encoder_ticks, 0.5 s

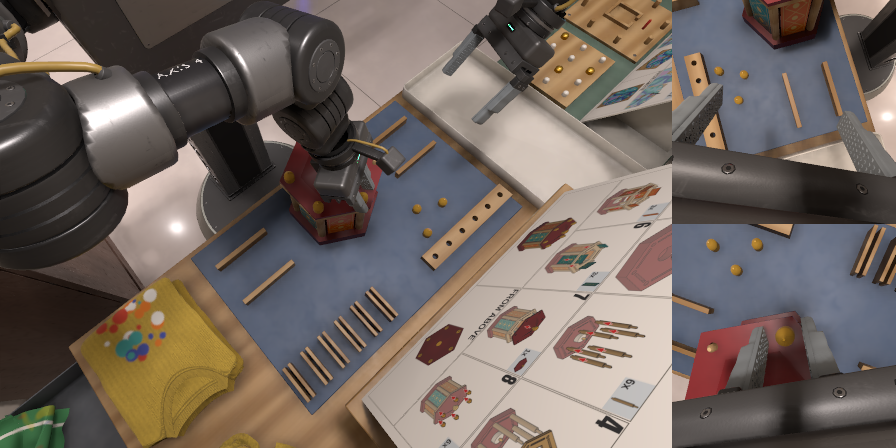R joints 105 5 -103 108 -68 -9 161, 501 15 174, 29 19 -94, 53 -85 -1, 33. L joints 109 51 -107 102 -61 37 31, 493 251 230, -15 -54 -83, -88 45 -13, 110. Torso joints 727. Base. Camera 666 -186 703, -28 23 -93, 67 74 -1
3237,2107,878,3282,1277,1944,3884,33,3283,2626,829,3213,1348,2475,2404,110,727,0,0,2048

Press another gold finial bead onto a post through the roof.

3284,2140,918,3310,1259,1999,3864,36,3283,2613,827,3211,1345,2460,2408,110,727,0,0,2048
